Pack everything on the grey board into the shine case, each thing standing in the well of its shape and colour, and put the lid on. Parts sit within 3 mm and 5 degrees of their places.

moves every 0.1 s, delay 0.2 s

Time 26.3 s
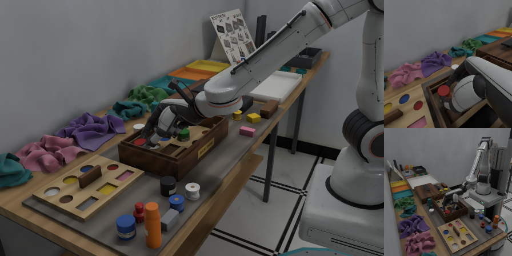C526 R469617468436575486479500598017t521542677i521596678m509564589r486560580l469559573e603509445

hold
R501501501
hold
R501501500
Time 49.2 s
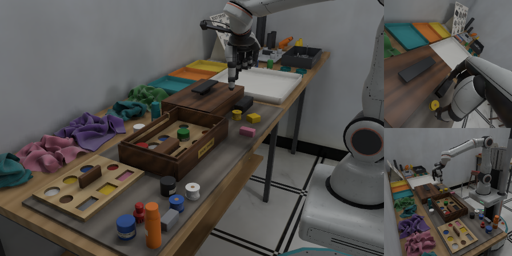C526 R546593550499600499536502593067t521506677i521626678m509562606r486557594l470555584e613508449

R520517527501513499500t500487500i500514500
R514523519501509499500i500509500
R508527511501506499500
R504527506
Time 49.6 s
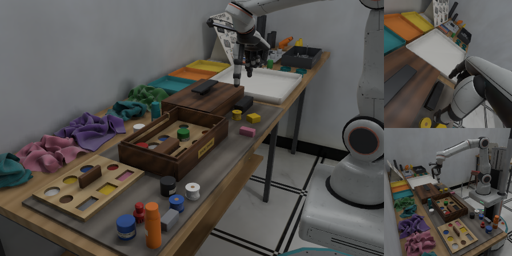C526 R554600561499600498553502585087t521493677i521641678m509562606r486557594l470555584e607509457

R503526502
R502523500
R501517499
R500511499
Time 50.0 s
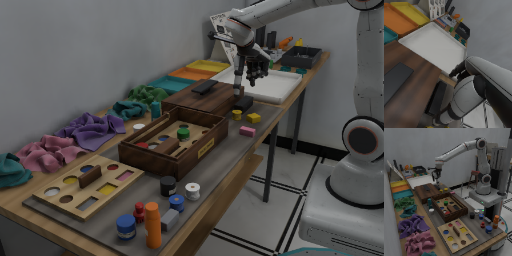C526 R555611562500600499555501583088t521492677i521641678m509562606r486557594l470555584e604510460

R500505499
hold
hold
hold
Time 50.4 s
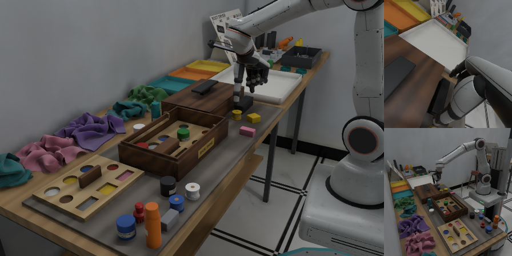C526 R555614562500600499555501583088t521492677i521641678m509562606r486557594l470555584e604511461

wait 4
R500501499
R501503499
R501505499
R501505500
R501505500
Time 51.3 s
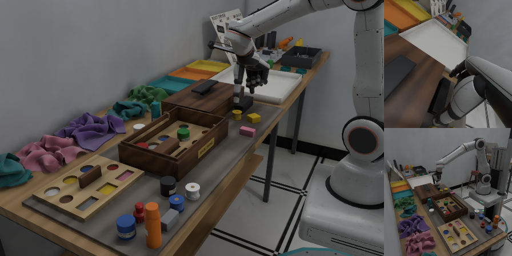C526 R555615562500600499555501583088t521492677i521641678m509562606r486557594l470555584e603511461

R501505499
R501505499
R500505500
R500505500
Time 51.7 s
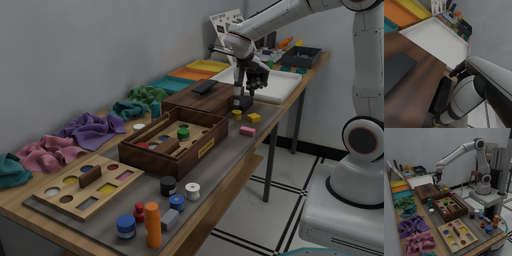C526 R556618562500600499555501583088t521492677i521641678m509562606r486557594l470555584e603511462

R500504499
R501502499
hold
hold
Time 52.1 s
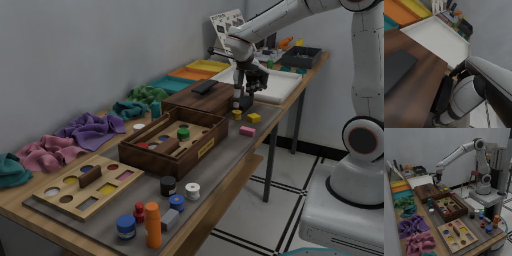C526 R555620562500600499555501583088t521492677i521641678m509562606r486557594l470555584e602511463

hold
Rt500504500i500496500
hold
Rt500504500i500496500
Rt500504500i500496500
Rt500499500i500499500
Rt500504501i500497501m500500499r499500499
Rt500509501i500492501m500499495r500500496l501501497
Rt500514502i500488502l501501496
Rm500500495r500500496
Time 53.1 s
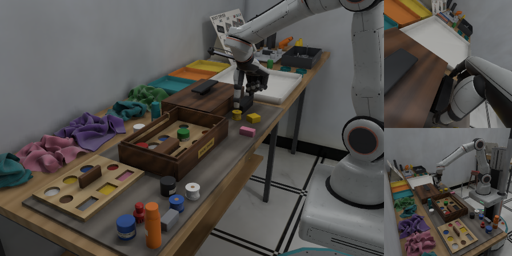C526 R556620562500600499555501583080t521497677i521635679m509562604r486557593l470556584e602511462

Ri500488501m500500495r500500496l501501496
Rr500500496
Rm500500496r500501496l500501497
Rm500500496r500501496l500501497
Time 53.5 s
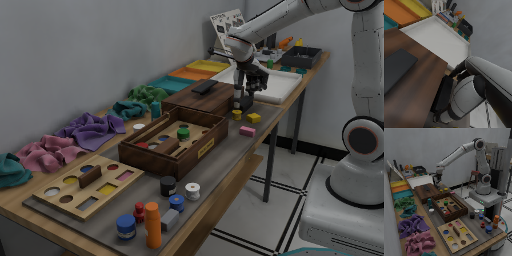C526 R556620562500600499555501583079t521498677i521634678m509562598r486557588l470557579e602511462

R500498500
R500495500t500513501i501488502m500500496r499501496l500501497
R500490499
R501483499m500501497r499501497l500501497
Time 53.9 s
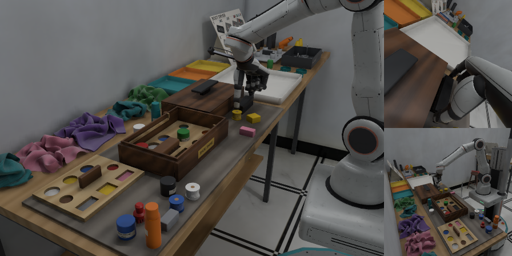C526 R555619562500600499555501583079t521498677i521634678m509562593r486558583l470558575e602511462

R501476500
R500471500t500511501m500502498r500502499
R500469500
R500467499
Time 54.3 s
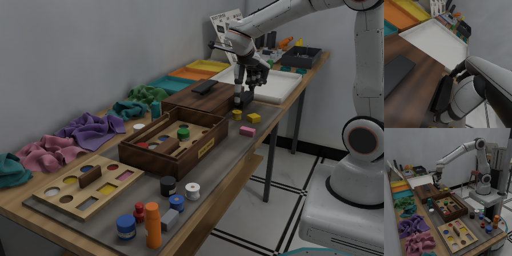C526 R556610562500600500555500583079t521499677i522635678m509563590r486559580l469559572e605510460

R497468494500500499500t501512501r499502499
R491473484
R485482474
R480491466501500500500
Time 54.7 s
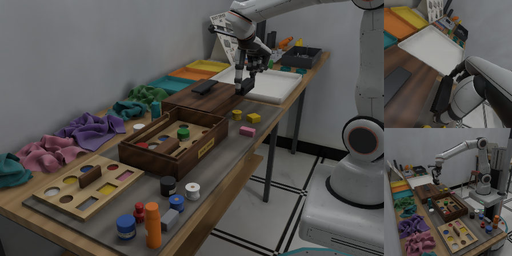C526 R554597559500600500555500583080t521498677i522635679m509564589r485561580l469559572e607509456

R478498462
R477501460500500499500
R477501459500500499500
R476501460
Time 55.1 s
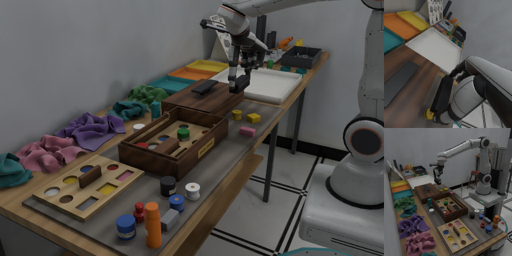C526 R546594546500600502555498583080t521498677i522635679m509564589r485561579l469559572e609509451

R477500461499500500500
R477500461499500500500
R477500460500500500500
R477500460
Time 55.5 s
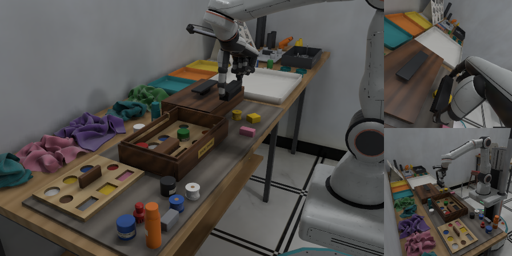C526 R536595528501600503556496583080t522498677i522635679m509564589r485561579l469559572e608509450

R477500460499500499500
R476500460
R476501461499500500500
R478501461500500500500
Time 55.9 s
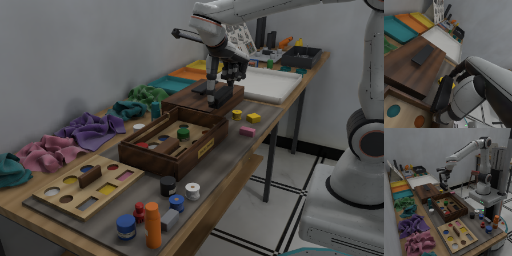C526 R524594509503600505556495583080t522498677i522635679m509564589r485561579l469559572e604509449

R478501461
R477500460
R476500460499500500500
R477500460500500500500
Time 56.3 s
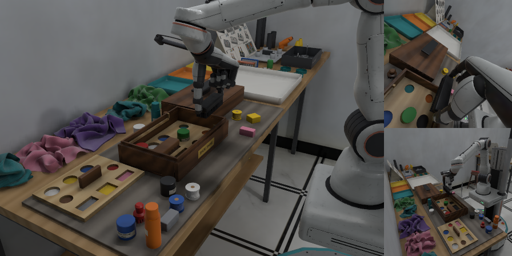C526 R515595494503600506556493583080t522498677i522635679m509564589r485561579l469559572e597511447

R478501462
R478500462499499500500
R478503464
R482510469500500500500
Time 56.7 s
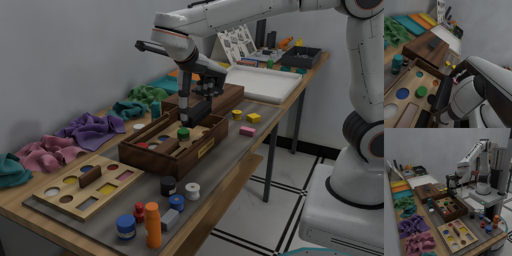C526 R505595477504600507556492582080t522498677i522635679m509564589r485561579l469559572e587513444

R487516477
R492519488
R497520497
R500521500
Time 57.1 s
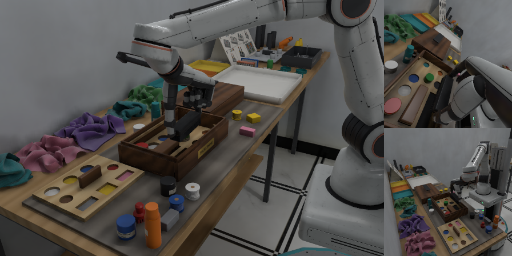C526 R498599464504600508556491582080t522498677i522634679m509564589r485561579l469559572e579517440

R501519501
R501518501
R502516501
R502511501
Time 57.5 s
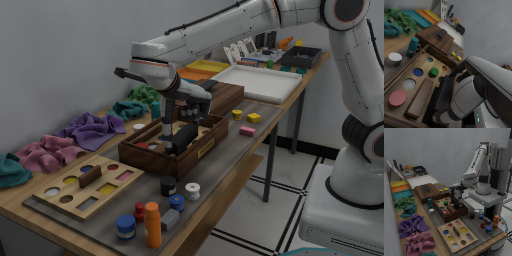C526 R497609464504600507556492582080t522498677i522635679m509564589r485561579l469559572e577518440

R502506500
R501502500
hold
hold
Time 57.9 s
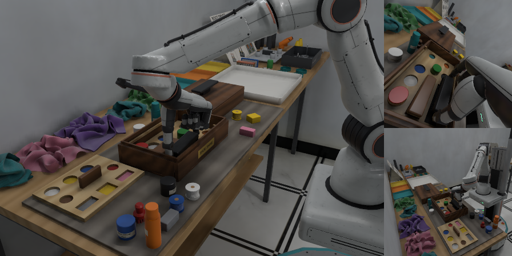C526 R497614464504600507556492583080t522498677i522634679m509564589r485561579l469559572e576518440

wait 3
R501498502
hold
R502499501
hold
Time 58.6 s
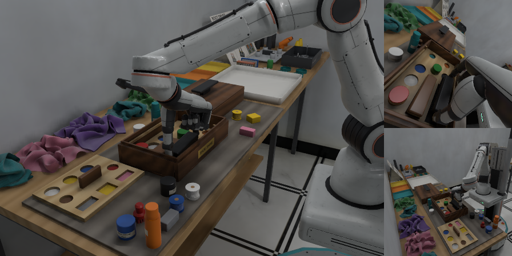C526 R497613464504600507556492583080t522498677i522635679m509564589r485561579l469559572e576518440

hold
R501500500
R501502500
R501503501
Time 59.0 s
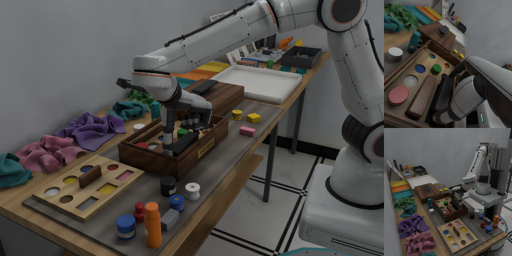C526 R497614464504600507556492583080t522498677i522634679m509564589r485561579l469559572e577518440

hold
R501500501
R501500500
R501501500
hold
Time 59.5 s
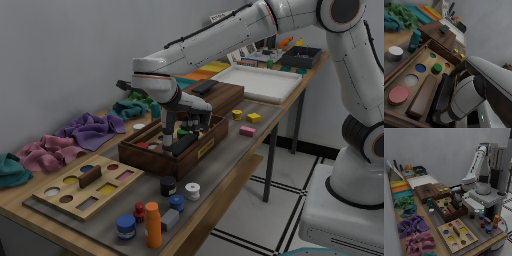C526 R497615464504600507556492583080t522498677i522635679m509564589r485561579l469559572e576519440

hold
R502500501
R502501500
R501502500
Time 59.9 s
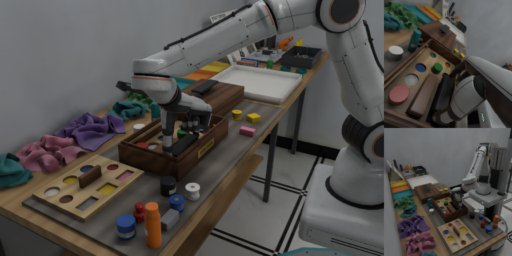C526 R498615464504600507556492583080t522498677i522635679m509564589r485561579l469559572e576519440

R501502500
hold
R502500501
R501500501
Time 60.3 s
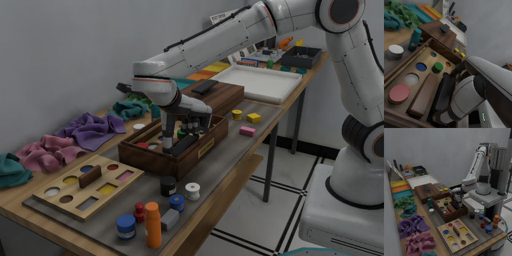C526 R497616464504600507556492583080t522498677i522635679m509564589r485561579l469559572e576519440

R501500500
R501500500
hold
hold
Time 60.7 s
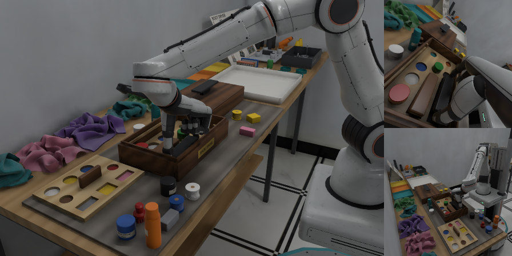C526 R497617464504600507556492583080t522498677i522635679m509564589r485561579l469559572e575519440

Rt500510501i500490501
Rt500504501i500496501
Rt500499500i500501500l500500501
Rt500499500i500501500l500500501
Rt500499500i500502500l501500500
Rt500498500i500502500l501500500
Rt500498500i500502500
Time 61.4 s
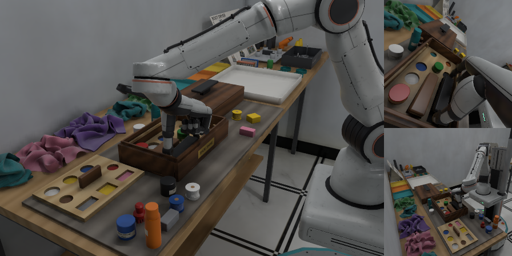C526 R497617464504600507556492583083t521496677i521637678m509564589r485561580l468559573e575519440

Rt500498500m500499502r500499501l500499501
Rt500498500i500501500m500499508r501497504l501497504
Ri500501500m500497510r501495506l502496506
Ri500501500m500498510r500498509l501498507
Ri500501500m500500508
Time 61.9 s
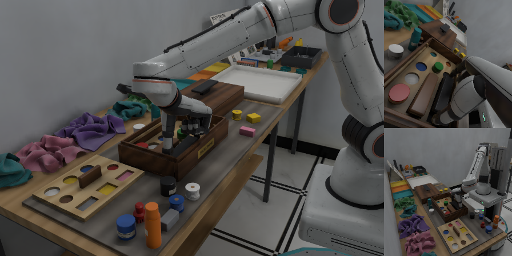C526 R497617464504600507556492583087t521493677i521639678m509563594r486559582l469557575e575519440

Rm500501506r500500504l500500503
Rr500500503l501500502
R501499501499500500500r500500503l501500503
R502498502498500501500r500500503
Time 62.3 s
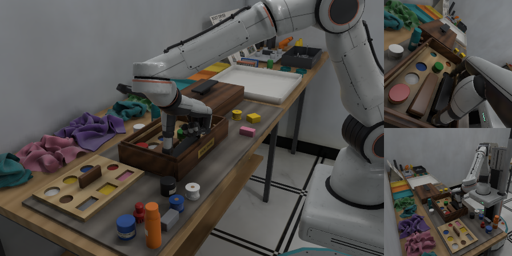C526 R497617464504600507556492583088t521493677i521641678m509562605r486557591l470555581e575519440

R502496503495500503500l500500502
R502495503493500504500
R502493503492500505500
R502493503491500505500
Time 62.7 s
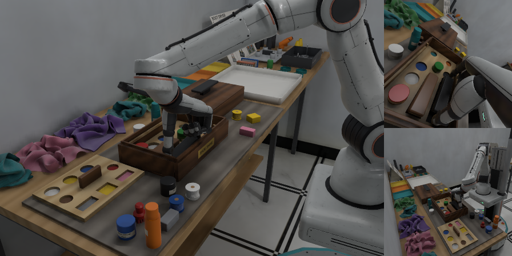C526 R498616465501600500556499583088t521493677i521641678m509562605r486557593l470555584e579517442

R502493505491500506500
R502494505491500506500
R503495505491500506500
R503495504491500505500
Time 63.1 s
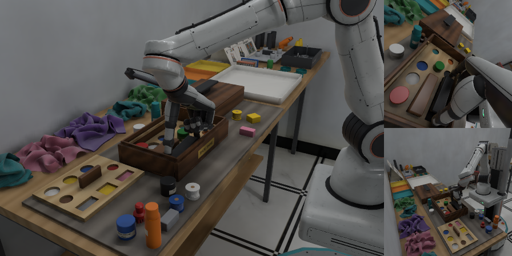C526 R497614465493599489556513582088t521493677i521641678m509562605r486557594l470555584e585514444

R502495504491500505500
R502496504492500504500
R501497502494500503500
R499498499497500502500
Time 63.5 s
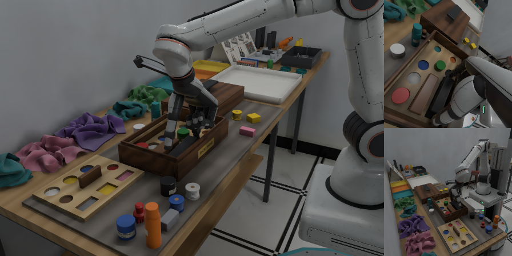C526 R498612466486596475554528579088t521493677i521641678m509562605r486557594l470555584e591512447

R499498496
R498498495500500501500
R498499495
R498500496
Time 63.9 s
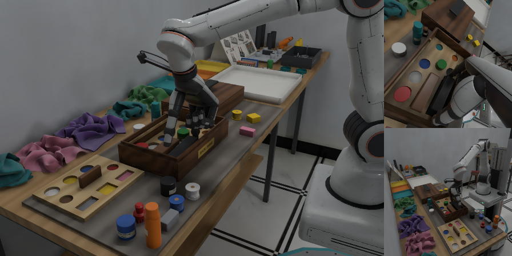C526 R497612465484594471553533578088t521493677i521641678m509562605r486557594l470555584e592512447

R498499496
R498499495
R499500496
R500500498
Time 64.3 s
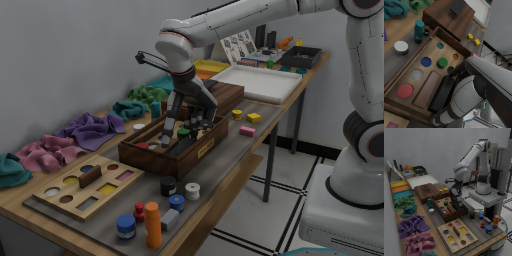C526 R495612463483594472553533578088t521493677i521641678m509562605r486557594l470555584e591512446

R500499499
R500499498
R500500498
R500500498
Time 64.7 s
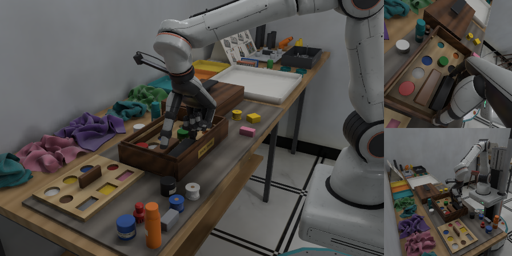C526 R495612462483594472553533578088t521493677i521641678m509562605r486557594l470555584e590512446

R500499499
hold
hold
R502496503
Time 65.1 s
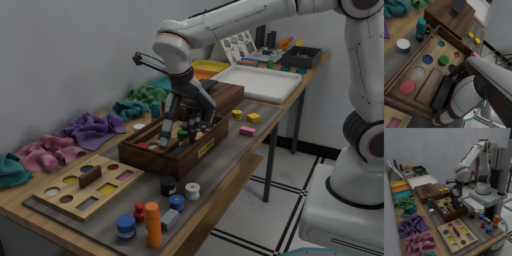C526 R494612461483594472553533578088t521493677i521641678m509562605r486557594l470555584e590513446

R503492504
R503485503
R502478501
R500471498500501499500
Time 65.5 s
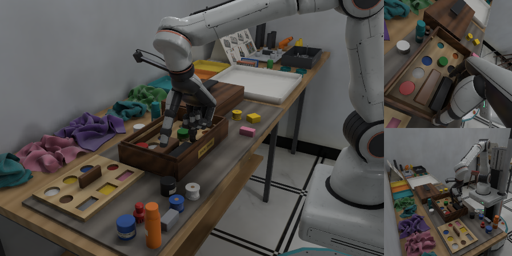C526 R495609462483594471553533578088t521493677i521641678m509562605r486557594l470555584e591512446

R499469492501503499500t500502500i500498500
R497476481504506497500t500504500i500496500
R496487470506510495500t500507500i500494500
R495496465507512494500t500510500i500490500
